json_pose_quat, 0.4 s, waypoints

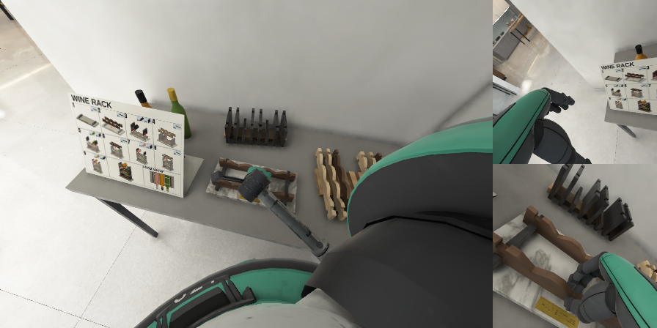R 356 -206 43, -1 2 -100, 77 -64 -2, 8, tips 15 35 124, 24 58 125, 6 58 125, -10 43 56, -22 42 51. L 484 356 517, 0 0 -100, -100 0 0, 96, tips 15 12 123, 21 -106 124, 4 -106 125, -13 -107 122, -28 -104 102. Base. Head -27 50. Camera 93 -35 602, 53 -29 -80, -45 -89 3
{"right": {"position": [0.356, -0.206, 0.043], "rotation": [0.011, -0.905, -0.425, -0.001], "gripper": 0.008, "thumb": [0.015, 0.035, 0.124], "index": [0.024, 0.058, 0.125], "middle": [0.006, 0.058, 0.125], "ring": [-0.010, 0.043, 0.056], "little": [-0.022, 0.042, 0.051]}, "left": {"position": [0.484, 0.356, 0.517], "rotation": [0.001, 0.707, -0.707, 0.000], "gripper": 0.096, "thumb": [0.015, 0.012, 0.123], "index": [0.021, -0.106, 0.124], "middle": [0.004, -0.106, 0.125], "ring": [-0.013, -0.107, 0.122], "little": [-0.028, -0.104, 0.102]}, "base": [0.000, 0.000, 0.000], "head": [-0.470, 0.873]}

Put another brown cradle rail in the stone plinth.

{"right": {"position": [0.357, -0.206, 0.043], "rotation": [0.016, -0.905, -0.425, 0.003], "gripper": 0.010, "thumb": [0.015, 0.034, 0.124], "index": [0.024, 0.059, 0.125], "middle": [0.006, 0.059, 0.125], "ring": [-0.010, 0.041, 0.057], "little": [-0.021, 0.041, 0.052]}, "left": {"rotation": [0.000, 0.707, -0.707, 0.000]}, "base": [0.001, 0.000, 0.001], "head": [-0.468, 0.872]}
